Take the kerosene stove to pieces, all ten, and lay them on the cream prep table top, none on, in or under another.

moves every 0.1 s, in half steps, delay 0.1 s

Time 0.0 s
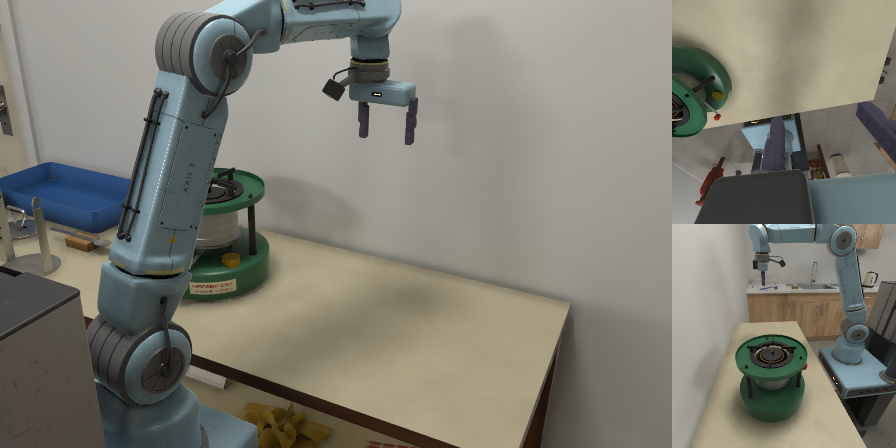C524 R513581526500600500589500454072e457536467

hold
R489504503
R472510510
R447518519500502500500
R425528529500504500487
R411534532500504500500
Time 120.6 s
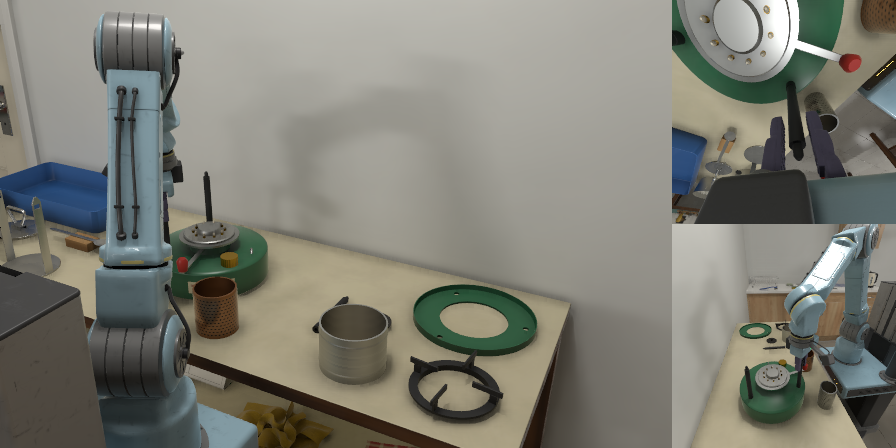C524 R416629550500600500518500402022e431538481

R510500498500606500500
R510500495500606500500
R508500494500606500500
R507500493500608500500
R505500491501608501500
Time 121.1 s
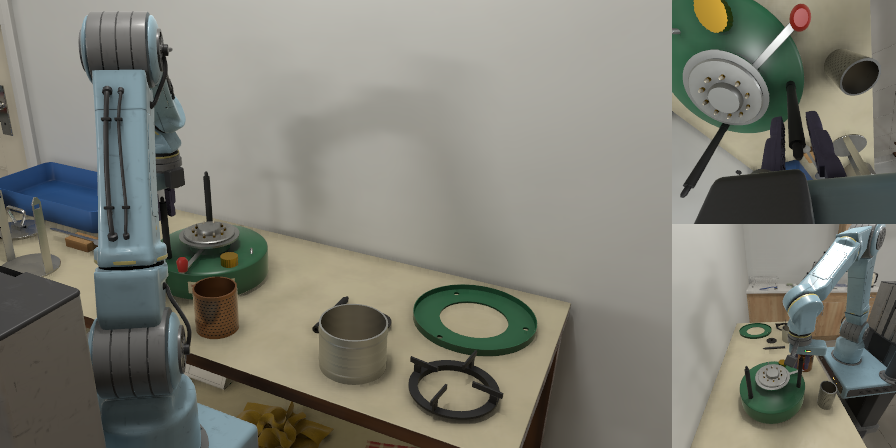C524 R418629549500600500427500432022e427538479

R504500490501602501500e495496490
R504500490500590500500
R501502493500570500492
R493500496500534500500
R492500500500508500477
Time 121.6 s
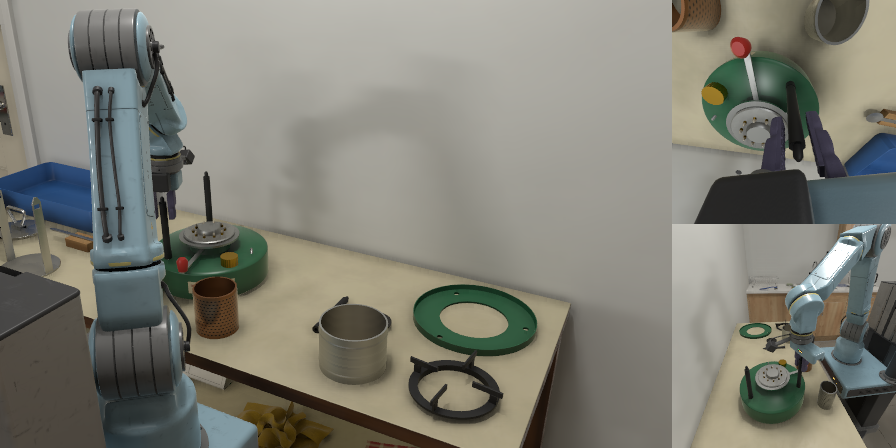C524 R418629547500600500400500507016e425537477

hold
hold
hold
R501500501500484500500
R500500503500452500500
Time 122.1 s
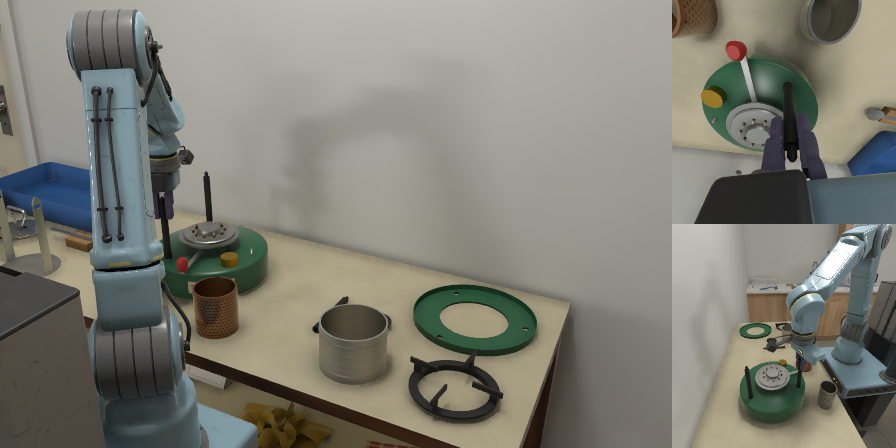C524 R418629547500600500400500505012e425537477

R500500506500422500500
R499500507500404500500
R497500506500396500500
R495500506500394500500
R495500506500394500500
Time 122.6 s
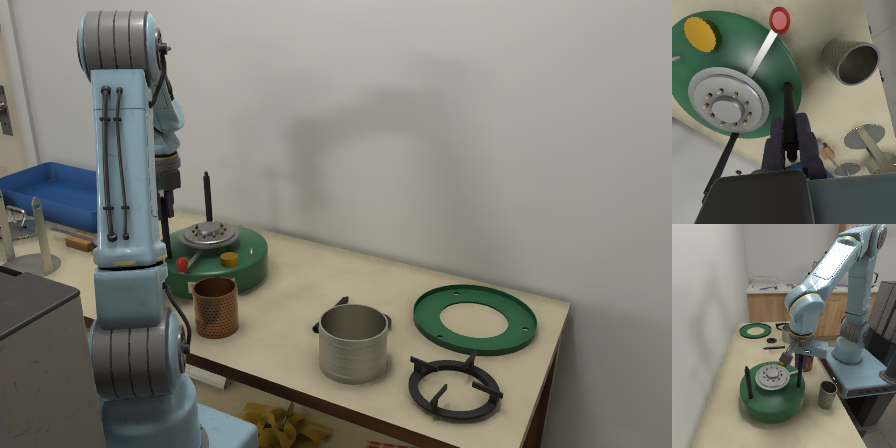C524 R417629548500600500435500424012e428537479

R494500503500394500500
R494500503500394500500
R494500500500394500500
R493500499500392500500
R493500499500392500500
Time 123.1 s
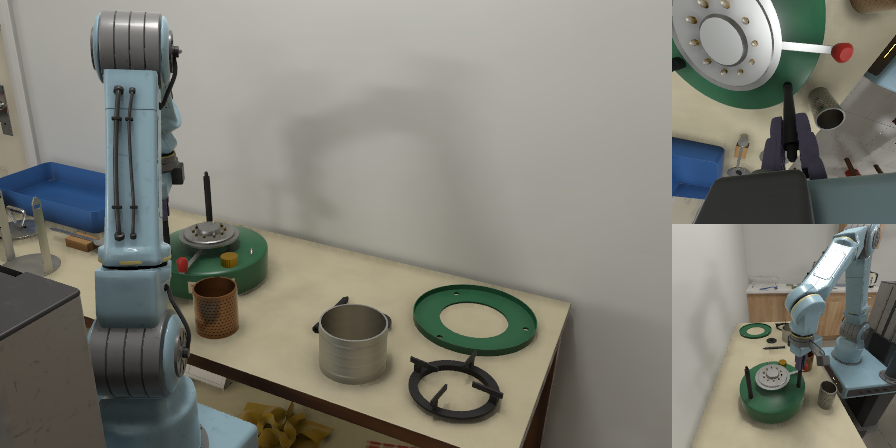C524 R416629549500600500519500402012e431538479

R494500497500392500500
R496500496500392500500
R496500496500394500500
R497500494500394500500
R498500493500394500500e524502500
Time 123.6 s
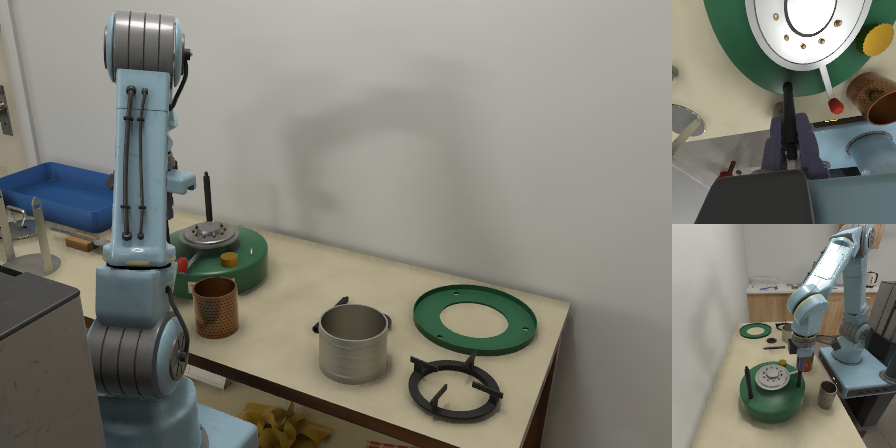C524 R415629548500600500596500474012e435538480

R501500493500394500500
R501500493500394500500
R501500493500392500500
R504500493500392500500
R505500494500394500500
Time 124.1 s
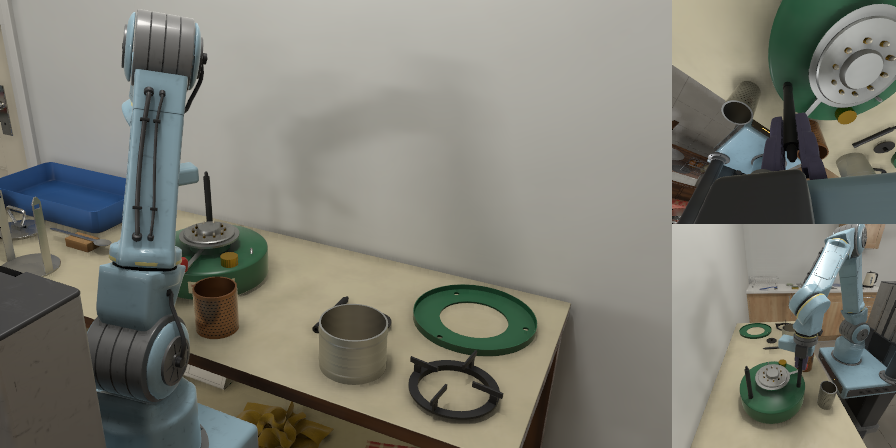C524 R415629547500600500574500568012e441538480

R507500495500394500500
R506500497500394500500
R506500497500394500500
R507500498500394500500
R508500500500394500500
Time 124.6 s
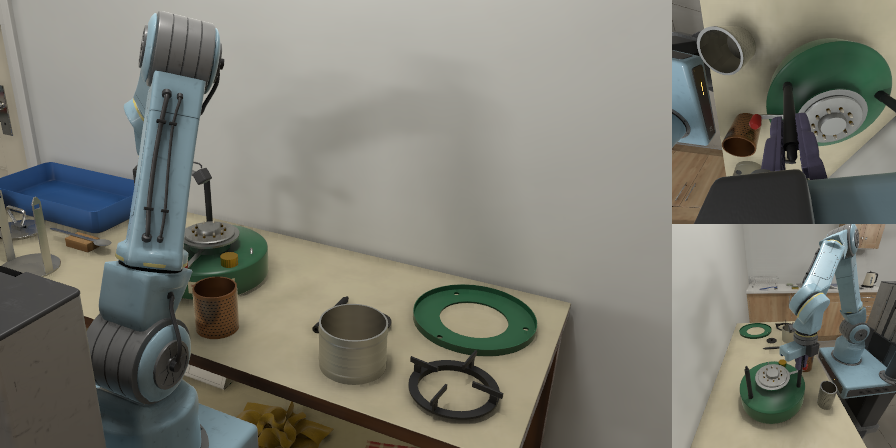C524 R416629546500600500492500600012e446539480

R507500501500394500500e537512510
R507500504500394500500
R507500504500392500500
R506502505500390500500
R503502506500400500500
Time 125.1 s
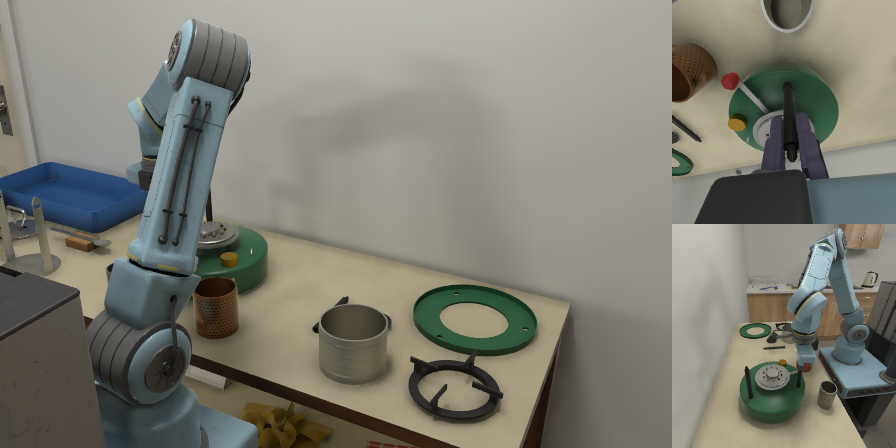C524 R418629547500600500407500536012e457543484

R502500504500414500500
R500500503500448500500
hold
hold
R504500501500500500515
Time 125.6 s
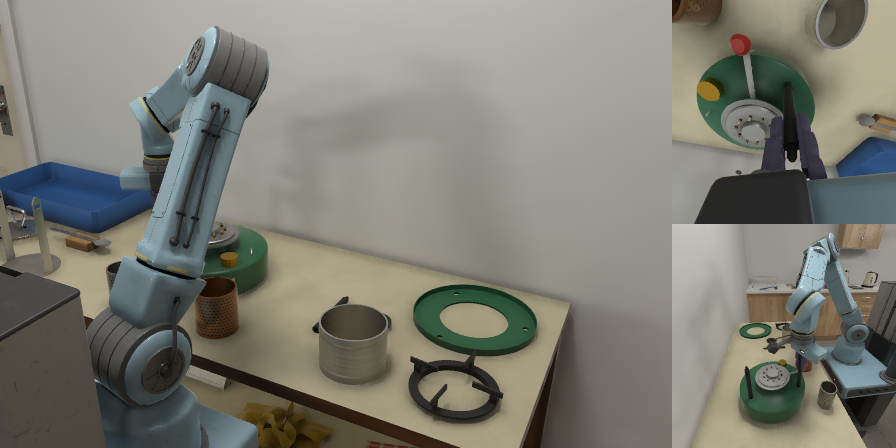C524 R418629547500600500400500496012e461545486

R510500501497504500511
R510500498493528499500
R501500496487552502500
R495498493482570505500
R497498492478578507500
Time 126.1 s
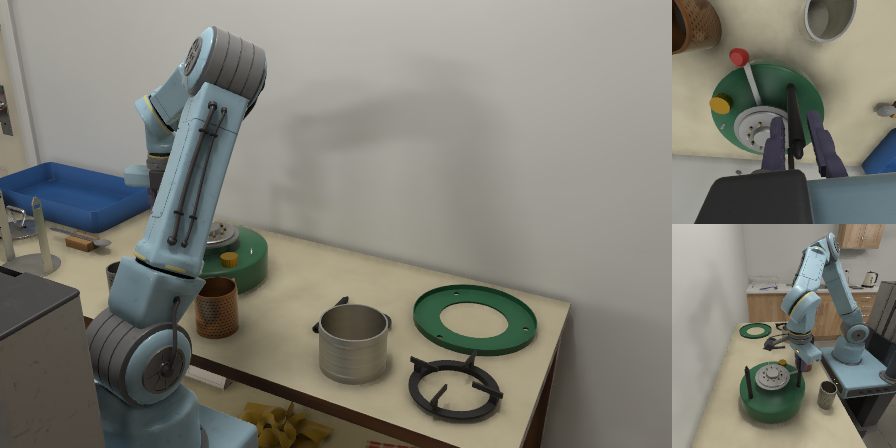C524 R419628546497600492404499530023e460546487

R497498492475586512500
R494496492474590520500
R493496493477592525500
R490498496481594529500
R490498496487594535500
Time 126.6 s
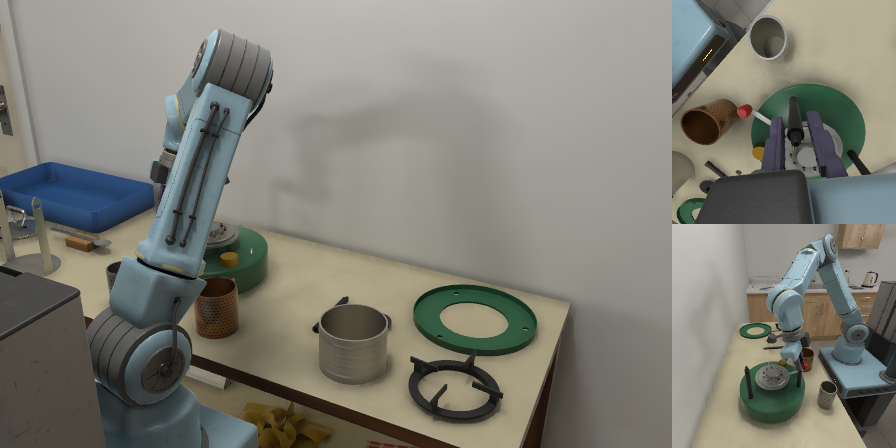C524 R417628545470594483451500587023e463546486

R490496499493592537500
R492496500499584537500
R490498502504580534500
R492498503508572529500
R494496503510564525492
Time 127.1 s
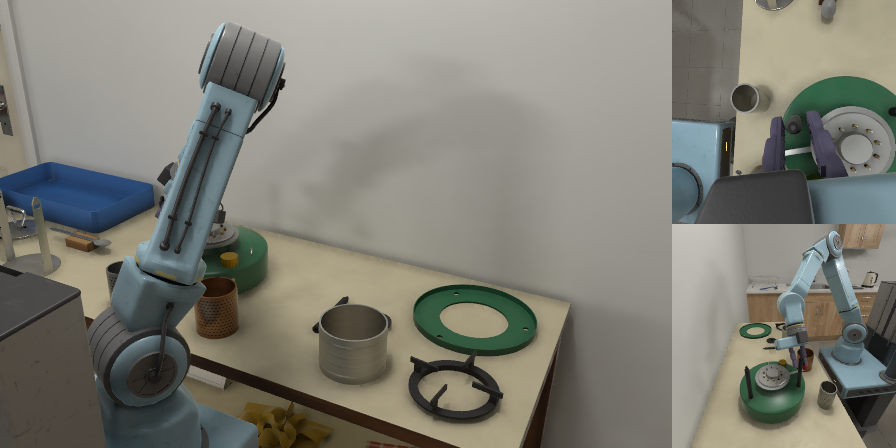C524 R414627545439576524536500593023e469541470

R502498507506540517500
R505500507503514506479
R502500507
hold
hold
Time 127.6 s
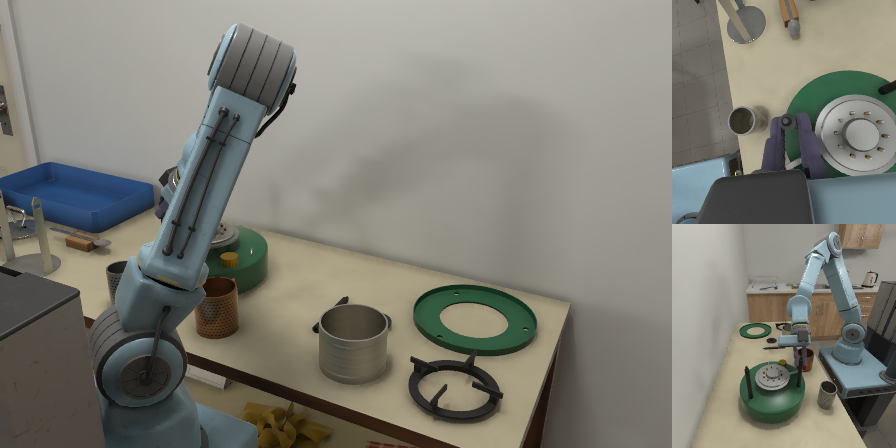C524 R415627547440571537552500585013e472542468

hold
R500500500500490500500
R501498499500482500500
R501496499500478500500
R501494499500478500500
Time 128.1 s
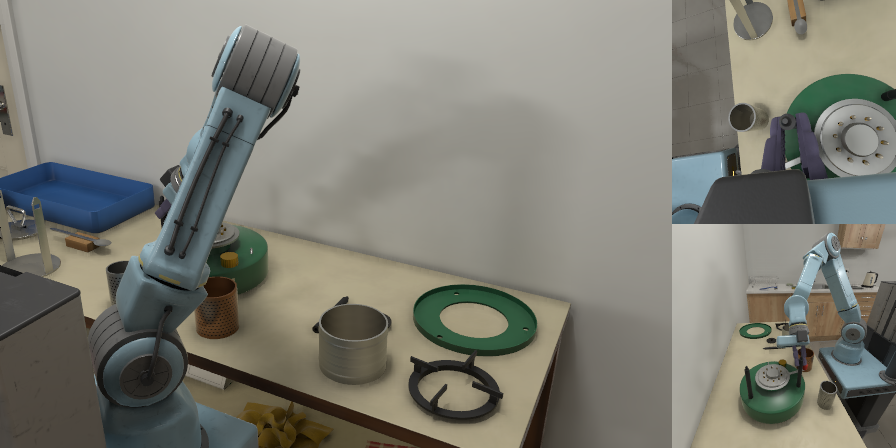C524 R415626546436571530543500591012e474543469

R500498500500486500500
hold
hold
hold
R500476500
R500452500
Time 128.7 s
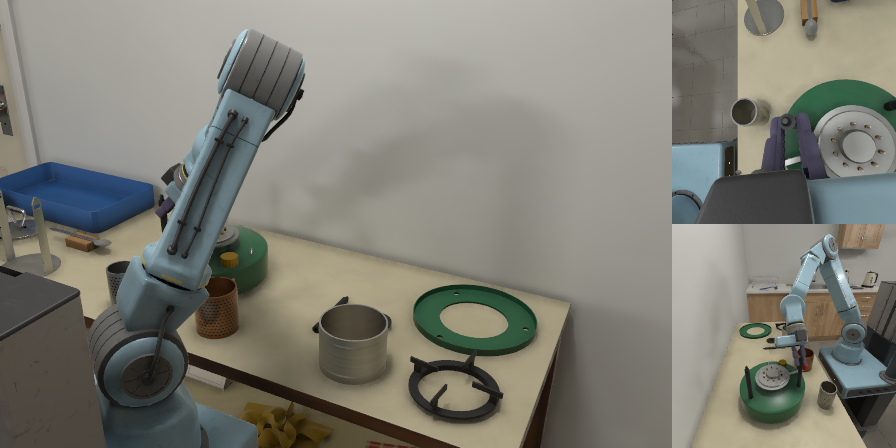C524 R415626546434571526537500593012e475544470

R500446500
R501454501
R500472500
hold
hold
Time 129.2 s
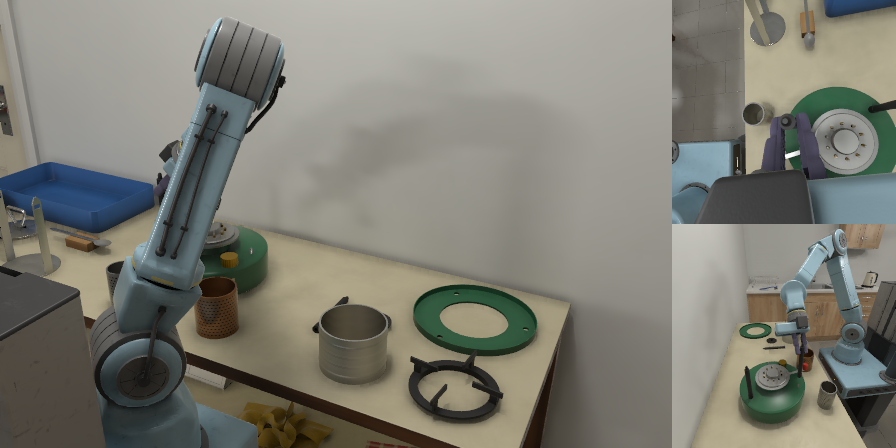C524 R415614546435571526537500593012e468539464

hold
R523492499497506494500
R549484496494516486500
R578480492488528475500
R596482490480540466500
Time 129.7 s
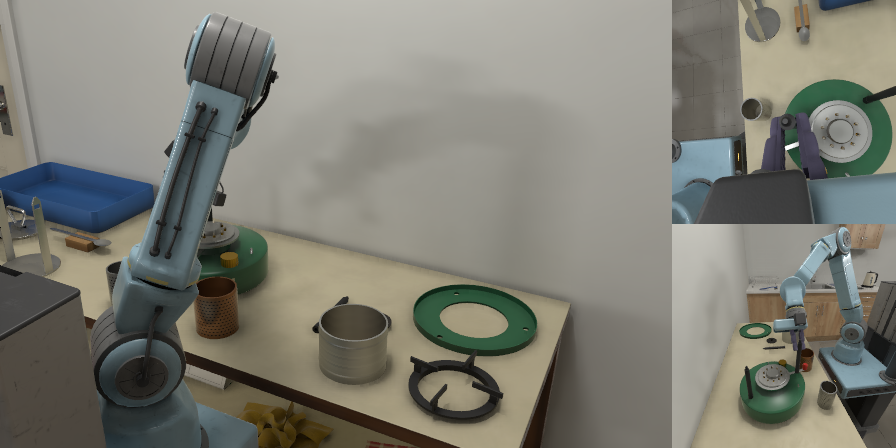C524 R420613546439574528542500591012e464537460

R603494488473546462500
R603508488470546462500
R597524489464548465500
R587532485462548468500
R584538485459548471500
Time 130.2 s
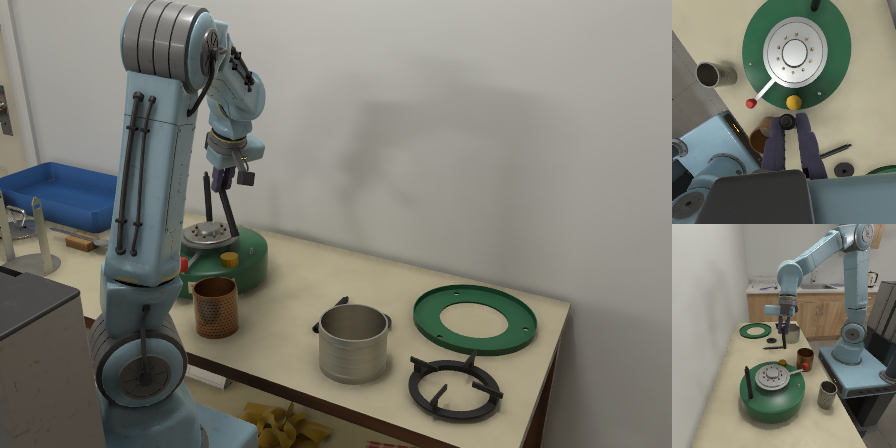C524 R447613543478595523575501566012e450532456

R579542485456548474500
R573548485455548478500
R567552486454548482500
R563556484453548487500
R559560486451550491500
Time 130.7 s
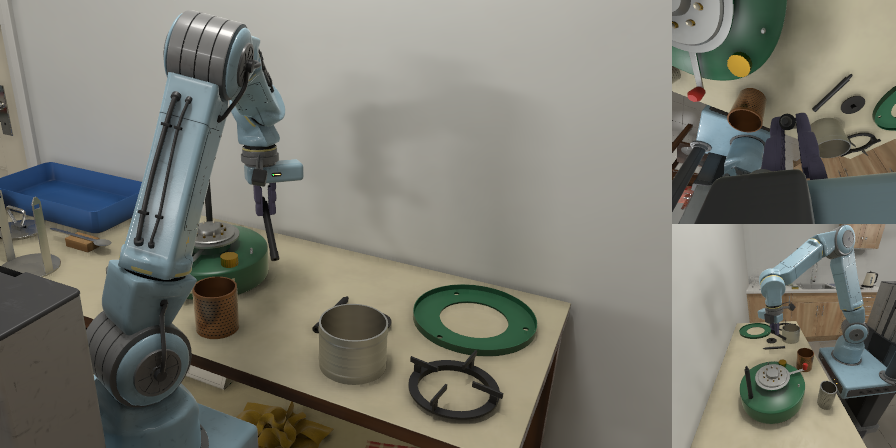C524 R469626538503598482598501521012e462541476

R553564486449550497500
R550570486449550502500
R552576488454548506500
R552582488457548509500
R543590491466542510500e572594555
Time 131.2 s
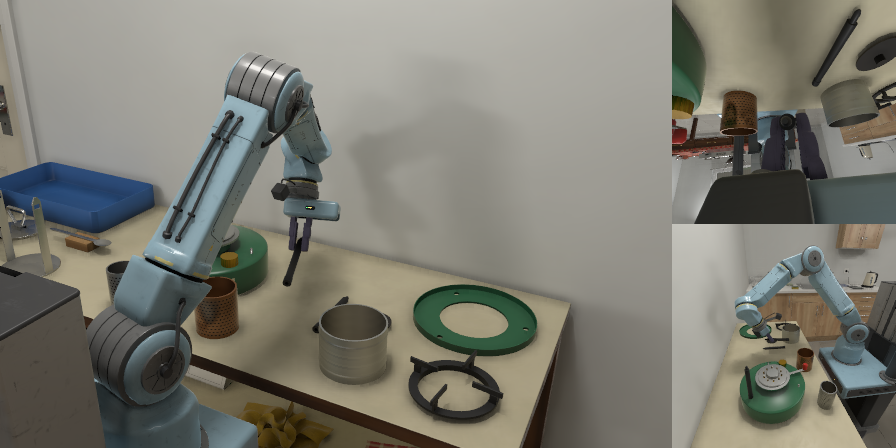C524 R484644534484581443597501474012e479562498

R535594494478534509500
R524580495489520506500
R513562498497508500500
R504536498
R501518499
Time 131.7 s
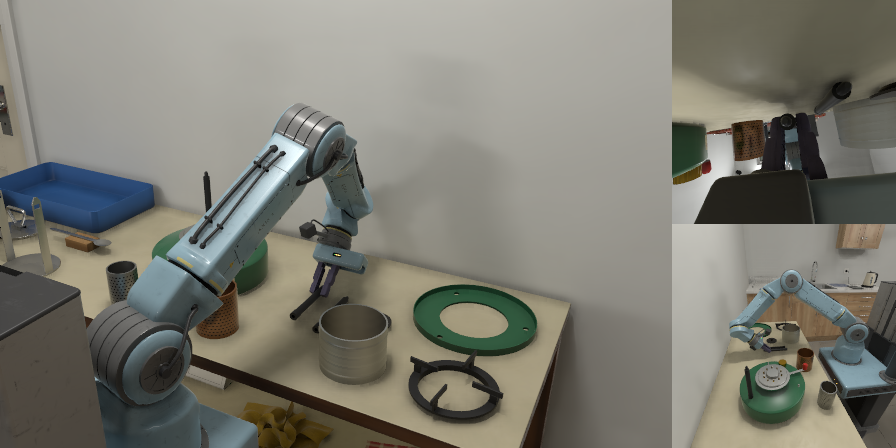C524 R491665533467570437589500454012e489577505

hold
hold
hold
R496498502500500500515
R493498502499500501509
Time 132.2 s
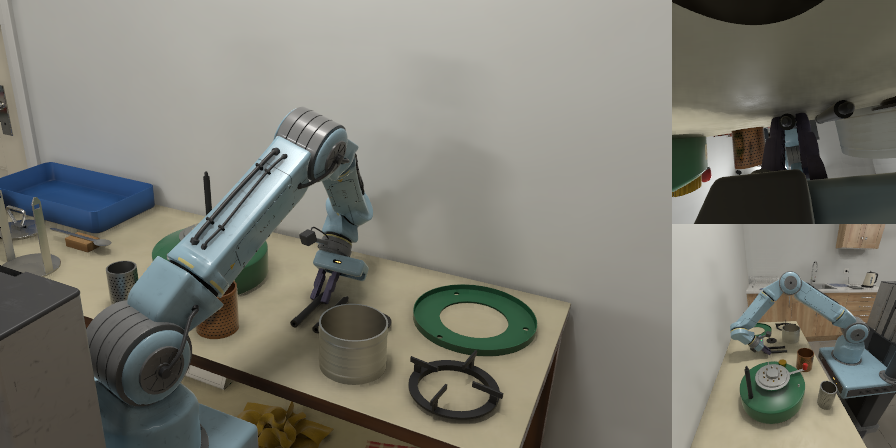C524 R491666533467571437589500454012e489578505

hold
R497500500500500500500
hold
hold
hold
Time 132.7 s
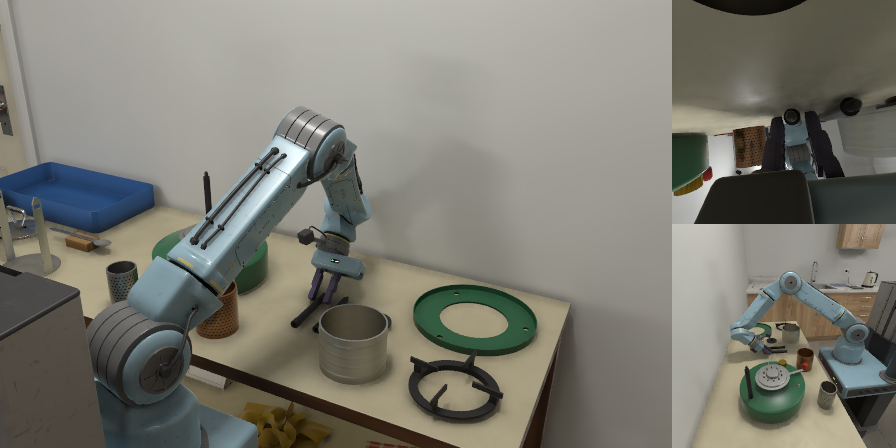C524 R490666533467570437589500454021e489578505

hold
R501482501
R500460503501504499500
R486442512506522497500
R471434523510546492500
R459426536515568487500
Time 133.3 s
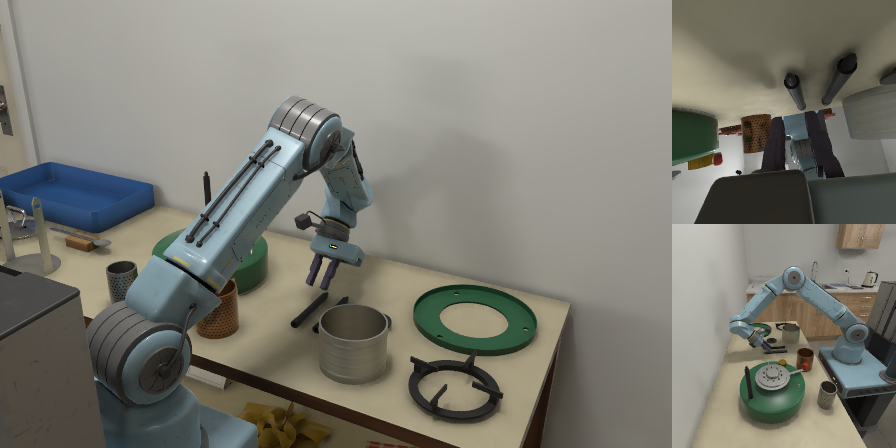C524 R487655536459574446579500439021e486570500

R451422545516582482504
R451424550515590478500
R453428552512592475500
R454436550507592474500
R458446546503590476500
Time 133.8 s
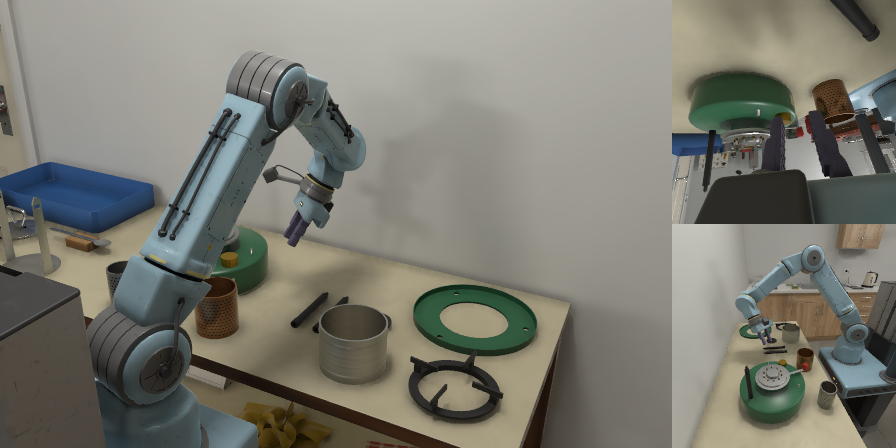C524 R474636548453588495510499401025e470549487

R464454543499584477500
R469458540495574479500
R471462538493570480503
R468464535492568482500e446482488
R465468533489568485500
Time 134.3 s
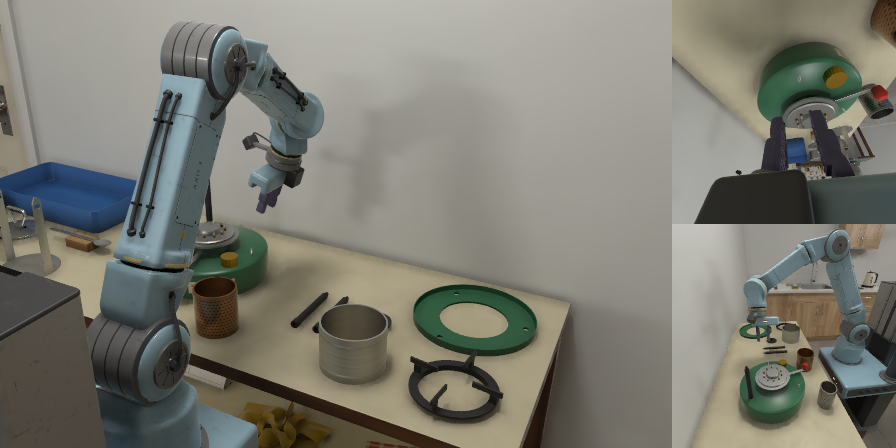C524 R465624559476596516442500418028e451540482

R466470534488566486496
R461472537487568488500
R458472540483570489500
R448476545480574492500
R439478549478578494500
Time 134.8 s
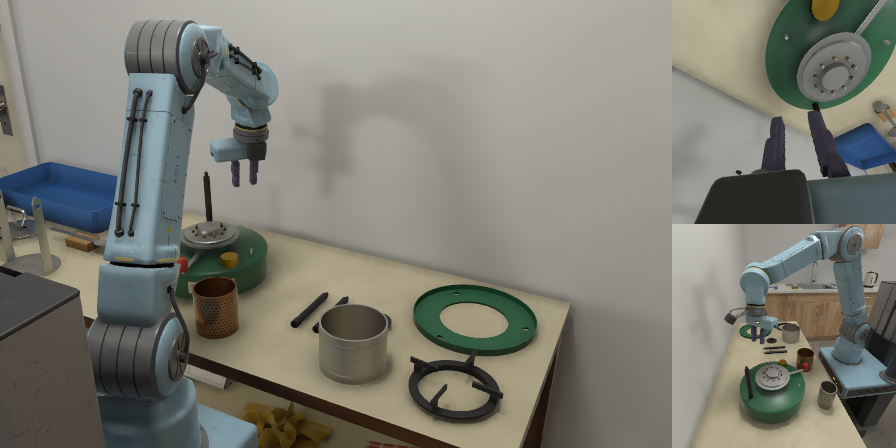C524 R455617568495599512407499464024e441541486

R430482556481574497500
R424488563487568499500
R432496557493546499500
R447502546497520500500
R467502530
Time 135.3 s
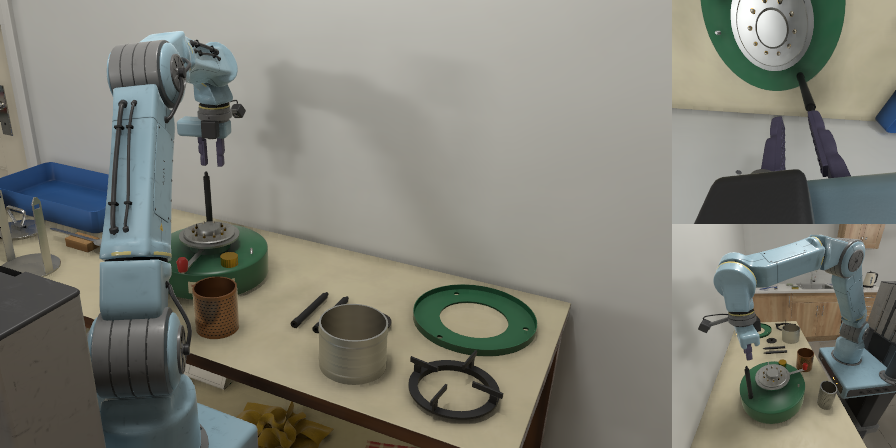C524 R435614584500600500402500520024e427553504

R486502512
R497500503
hold
hold
R500502500
R501514499
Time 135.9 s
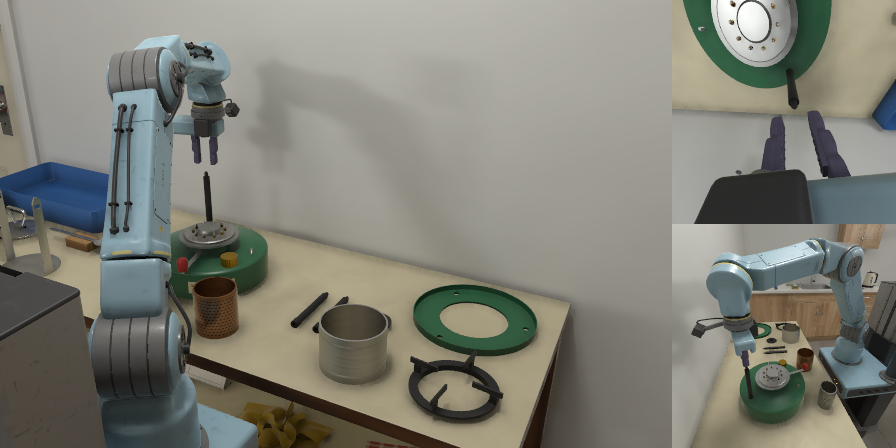C524 R434614586500600500402500520024e427554505

R500528497
R500544497
R499554499
R499548501
R499534501500500500492
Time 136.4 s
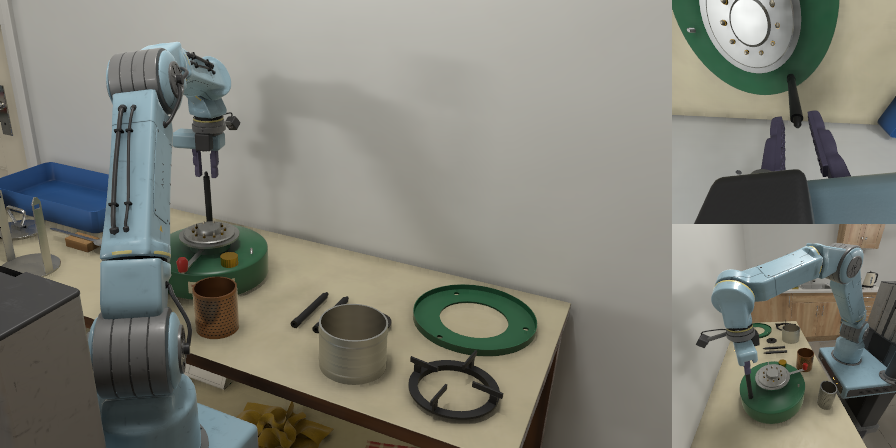C524 R434623586500600500402500519024e426555506

R496522502
R492514500
hold
hold
hold
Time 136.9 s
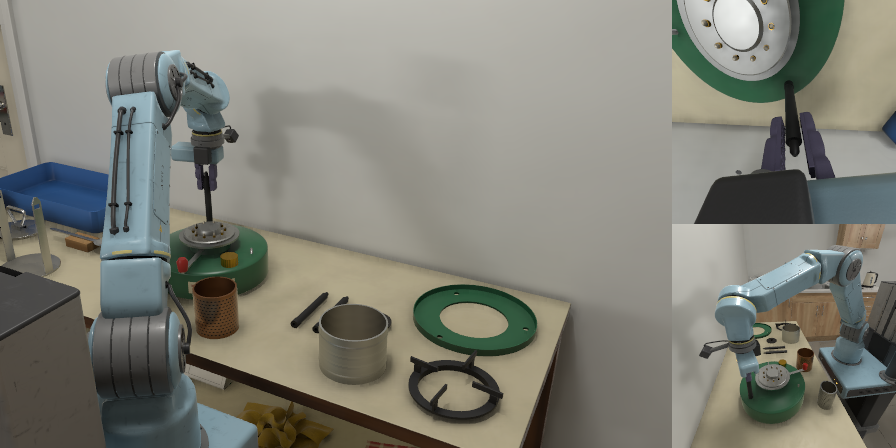C524 R432629586500600500402500519016e425556508

R499500501500500500483
hold
hold
hold
hold
hold
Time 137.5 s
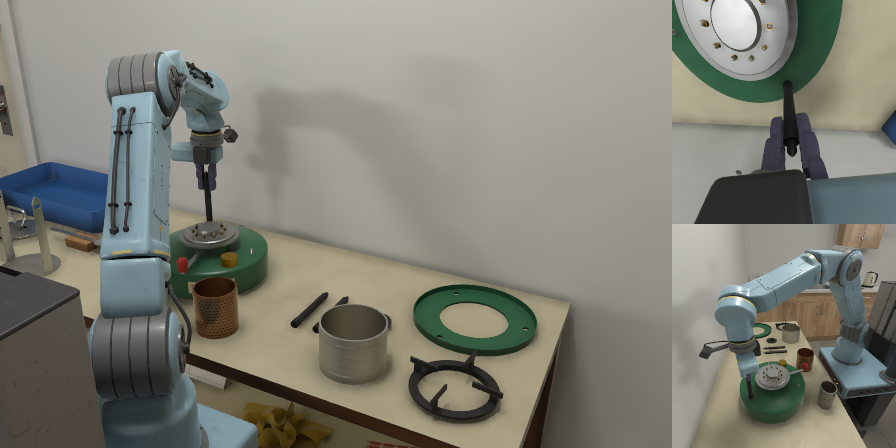C524 R432629586500600500402500519012e425556508

hold
hold
R503500500500466500500
R503500503500430500500
R502500504500406500500
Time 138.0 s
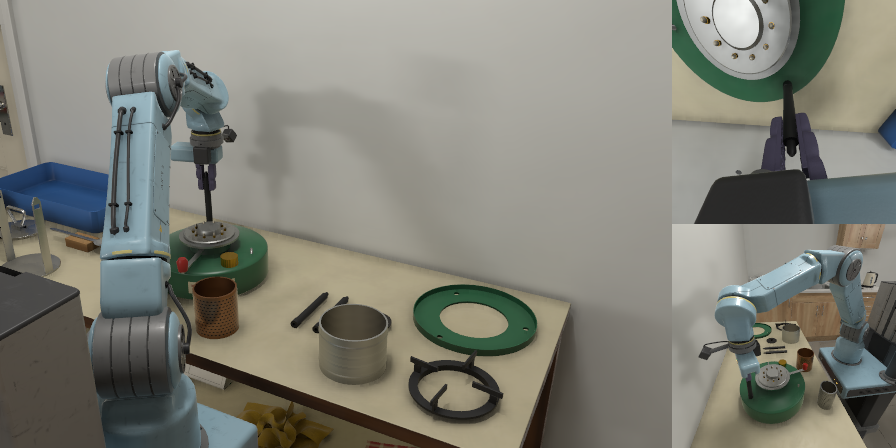C524 R432629586500600500400500510012e426556508

R502500504500392500500e534502504
R499500504500388500500
R499500504500388500500
R499500501500388500500
R499500501500388500500
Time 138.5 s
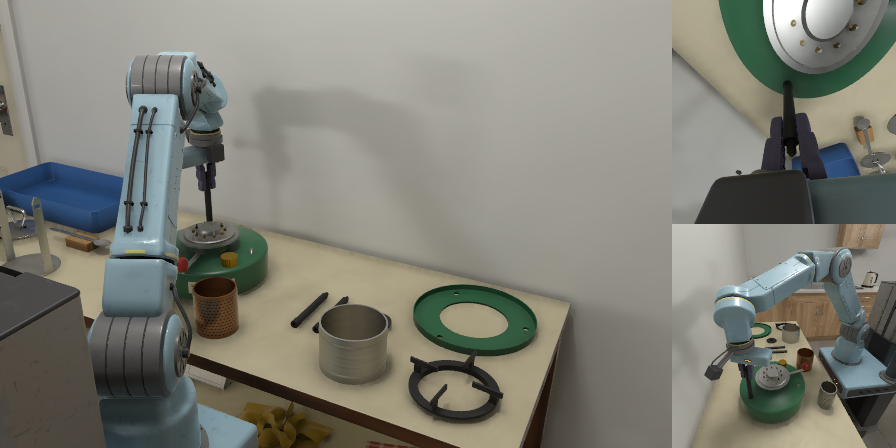C524 R431629588500600500436500423012e433557509

R497502500500388500500
R499502499500386500500
R497502497500388500500
R498502496500390500500e530502500
R500502494500390500500
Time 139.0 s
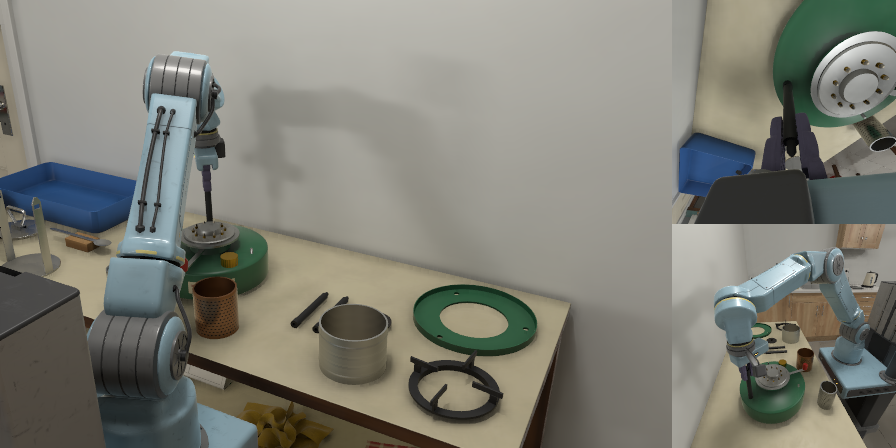C524 R430629588500600500536500407012e439557509

R500502494500392500500
R500500494500394500500
R501500493500392500500
R501500493500392500500
R504500493500394500500
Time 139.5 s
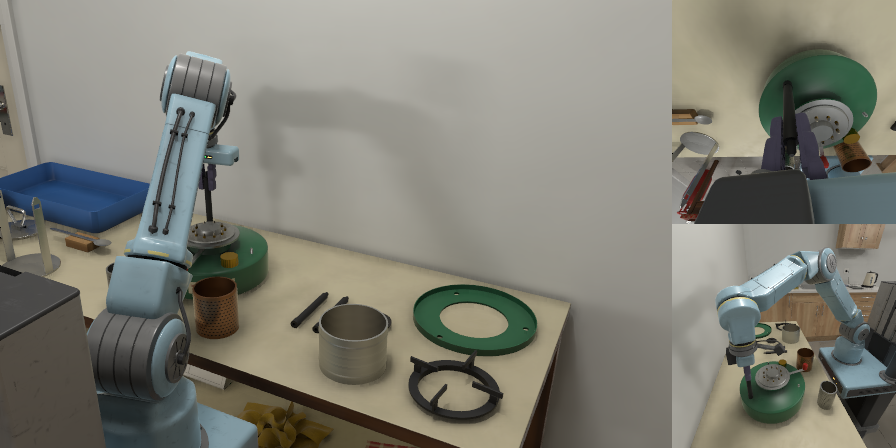C524 R429629587500600500600500492012e447558509

R505502494500394500500e530506500
R505500494500392500500e531508501
R505500494500394500500e527508500
R507500495500396500500
R507500495500398500500
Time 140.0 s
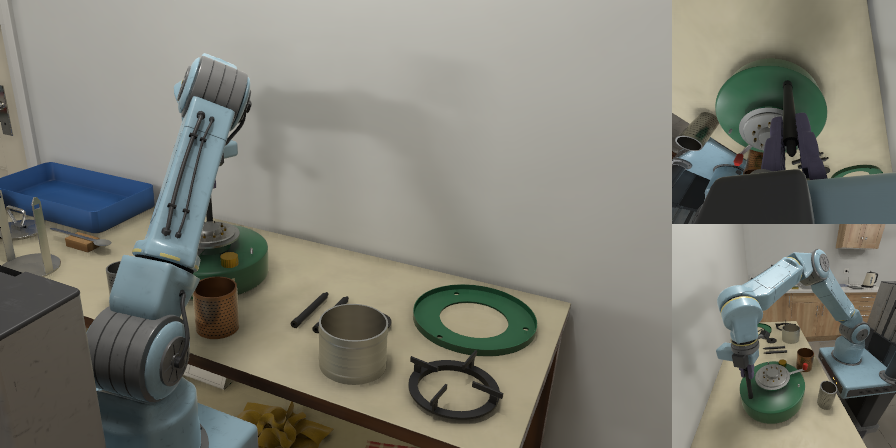C524 R430629585500600500568500574012e452559509

R507500498500398500500
R507500498500398500500
R507500498500398500500
R507500501500398500500
R507500501500398500500e526516507
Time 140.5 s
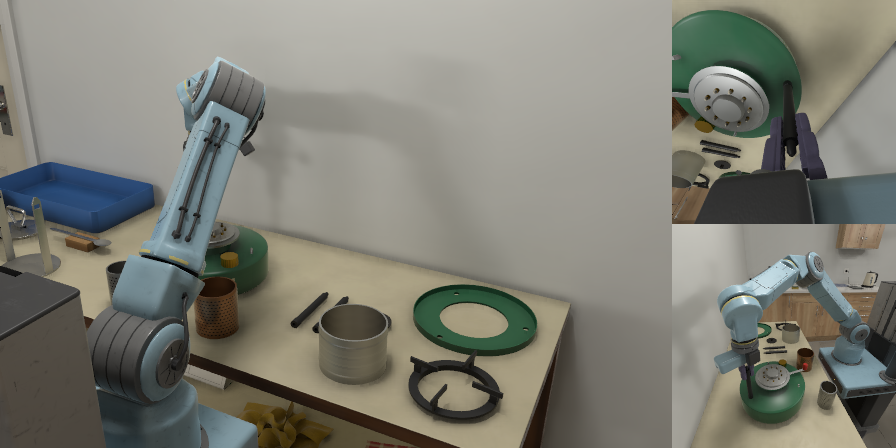C524 R431628585500600500468500595012e459562509

R506502503500396500500e543532512
R506502503500394500500e558550520
R506500503500400500500e550548519
R504500504500412500500
R503500503500438500500e516520509
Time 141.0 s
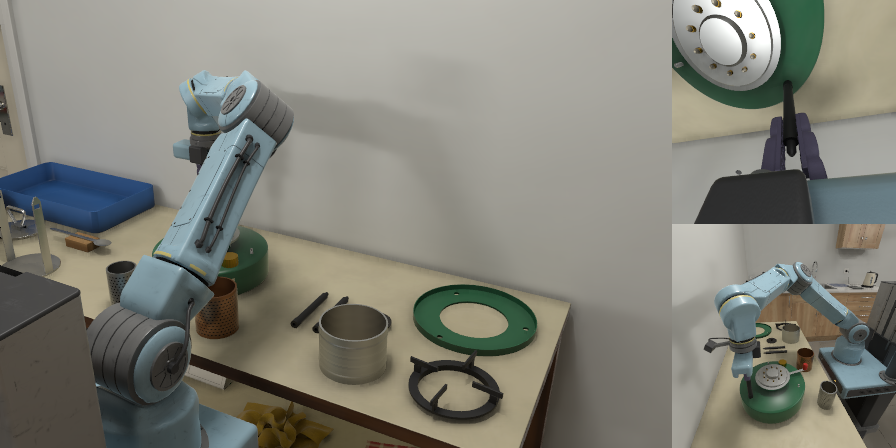C524 R432628586500600500407500536012e468570513

R503500500500472500500
hold
hold
R506502500500502500514e507508501
R510502498500506500510e514512502
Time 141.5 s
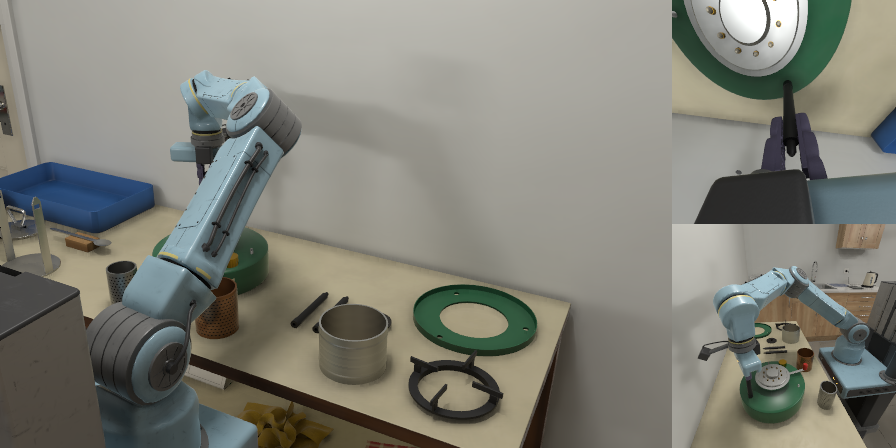C524 R433628586500600500400500509012e470573514

R510502495500536500500e513506498
R498500493500568500500
R494500492500588500500e478468485
R492500490500598500500e454444477
R491500492500600500500e438438476
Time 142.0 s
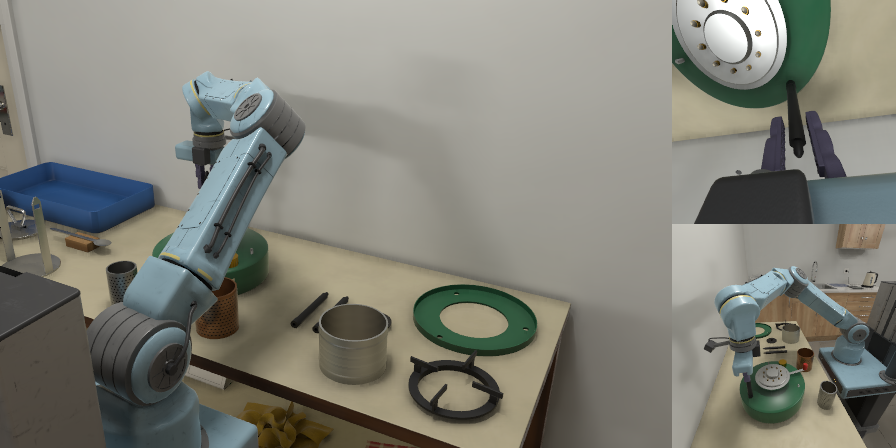C524 R433629585500600500413500550022e471572513

R491500495500600500500e445454483
R493500496500598500500e464474489
R491500498500598500500e476484494
R490500499500602500500e477488495
R490500502501602499500e477490498
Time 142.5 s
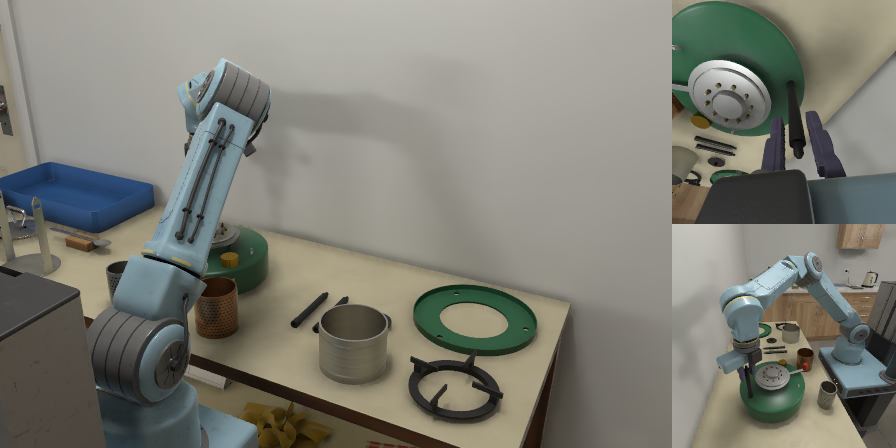C524 R431629584500600499490501599022e459561509

R492500503500604500500
R492498506500604500500
R492498506500604500500
R492500509500606500500
R496500510500606500500
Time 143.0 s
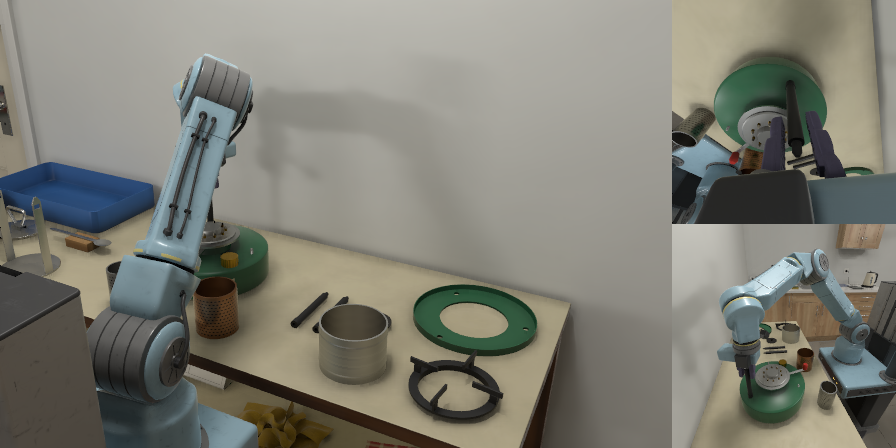C524 R429629585499600500583500556022e450559509

R499500510500606500500
R499500510500606500500e479502505
R500500508499604499500e482502505
R503500508499606499500
R505500510500608500500
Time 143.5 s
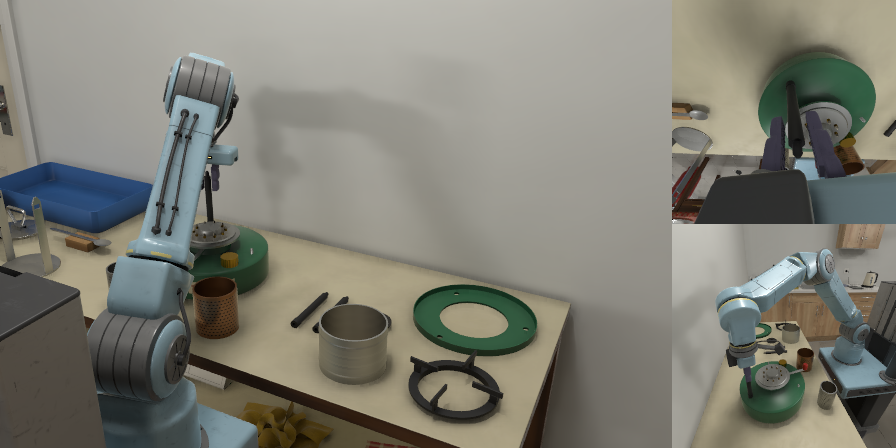C524 R429629587500600500595500470022e445559510

R506502508500608500500
R507500507500610500500
R509500502500612500500
R511500502500612500500
R511500499500612500500
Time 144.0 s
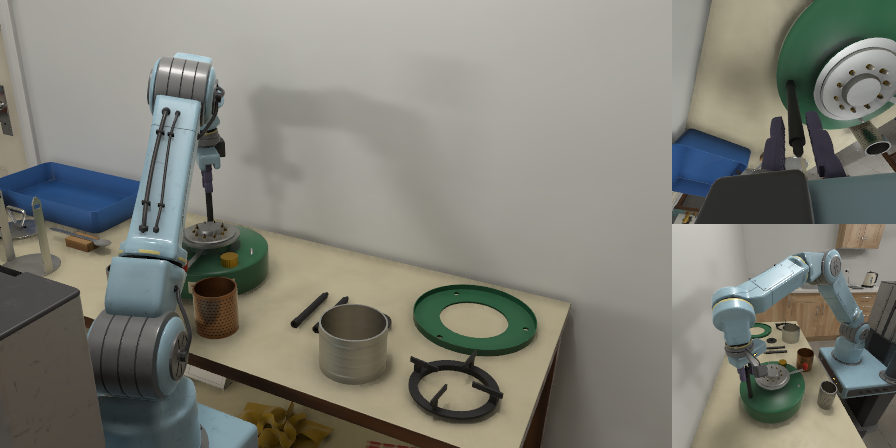C524 R431629589500600500512500401022e438558510

R511500497500610500500e487496496
R510500495500610500500
R511500494500612500500
R507500493500610500500
R505500491500608500500
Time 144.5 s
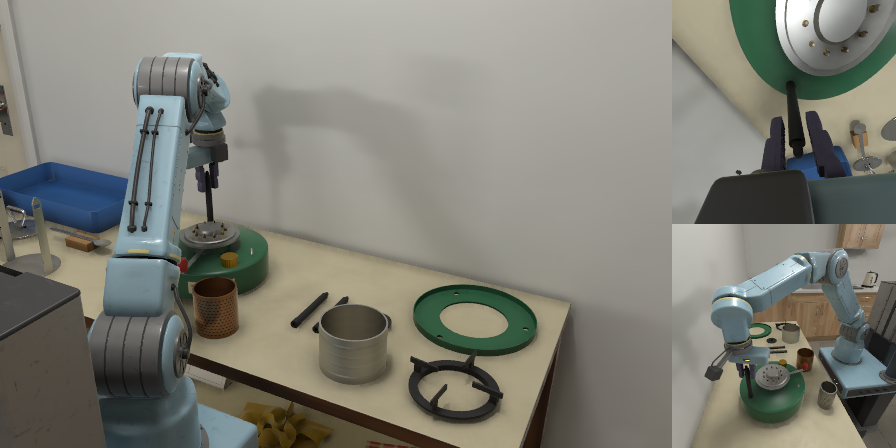C524 R433629588500600500420500441022e432557509

R502500491500604500500
R501498490501592499500
R497498492501572499492
R493500496500538500500
R493502499500510500478
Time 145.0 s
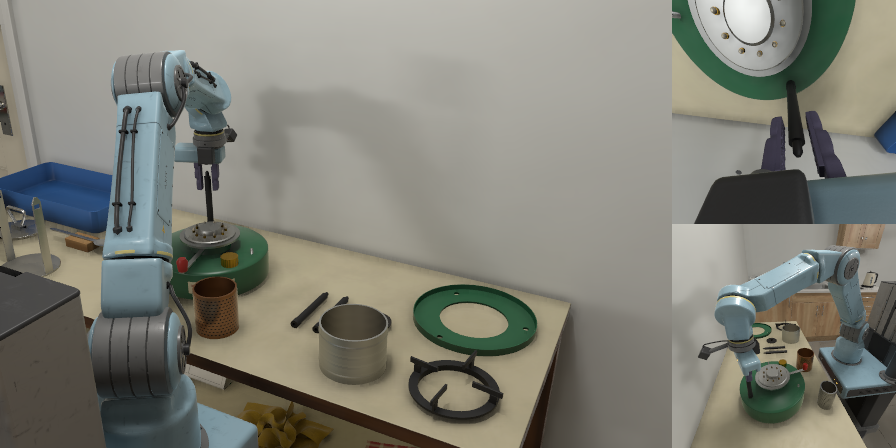C524 R433629586500600500402500519020e426556508

hold
hold
hold
R500500500500486500500
R500502503500456500500
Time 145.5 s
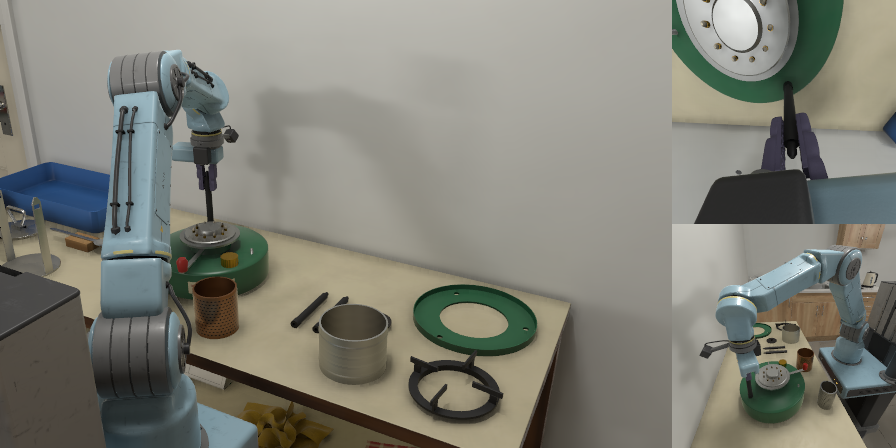C524 R432629586500600500402500519012e426556508

R502502504500424500500
R500502506500402500500e533502503
R499502507500392500500
R497502506500388500500
R495502506500386500500
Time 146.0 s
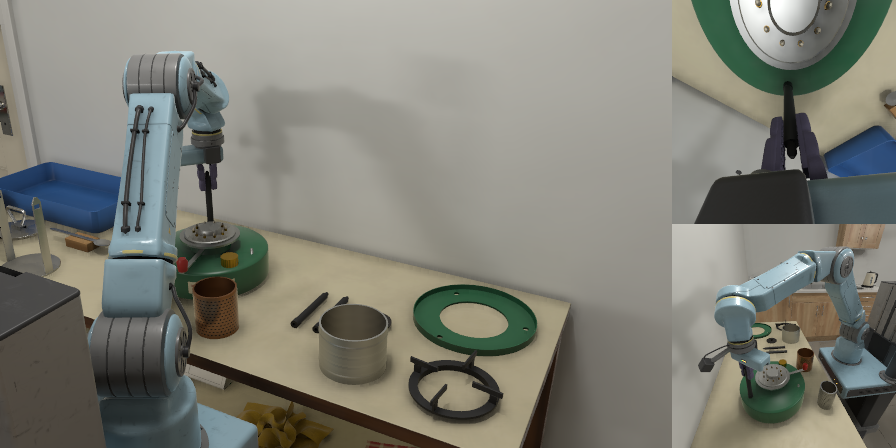C524 R432629587500600500413500451012e432556508

R493502505500388500500
R494502503500386500500
R493502502500388500500
R492502500500388500500
R493502499500390500500
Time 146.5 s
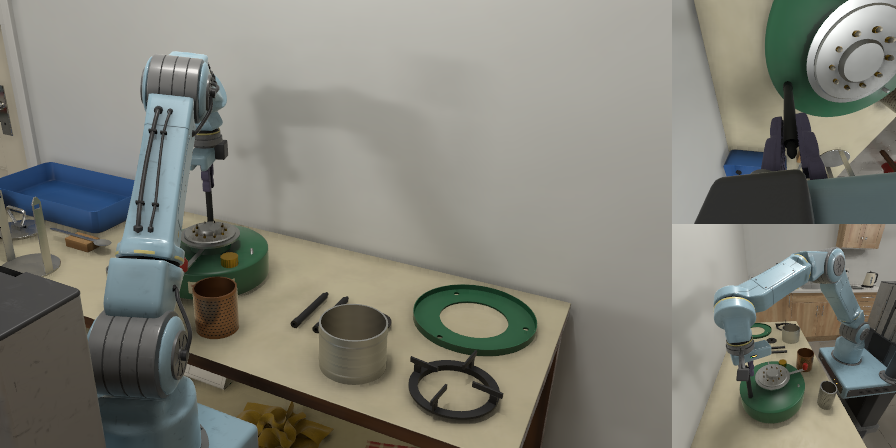C524 R431629588500600500500500400012e438557509

R494502497500390500500e528504502
R494500495500392500500
R494500495500392500500
R495500493500394500500
R498500493500394500500
